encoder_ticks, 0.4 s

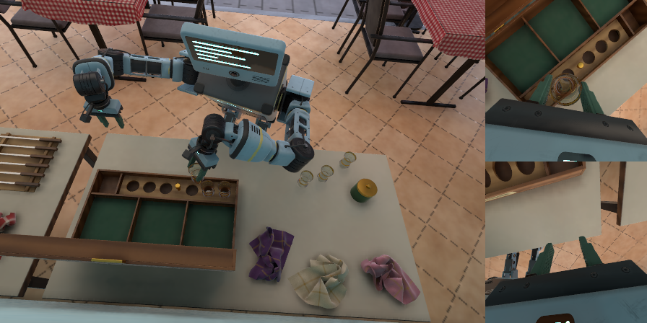R joints 152 62 -86 94 -75 115 -161, 492 -392 203, 0 0 -100, 29 -96 0, 50. L joints 139 15 -71 88 86 -94 38, 567 -9 208, 34 -24 -91, -58 -81 0, 52. Torso joints 255. Base. Camera 926 248 1022, -49 -12 -86, -34 94 6
3776,2751,1069,3120,1199,3361,221,50,3629,2217,1243,3050,3028,981,2486,52,255,0,0,2048

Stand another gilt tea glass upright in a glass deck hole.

3776,2751,1069,3121,1199,3361,221,50,3569,2178,1215,3030,2972,1039,2464,49,255,0,0,2048
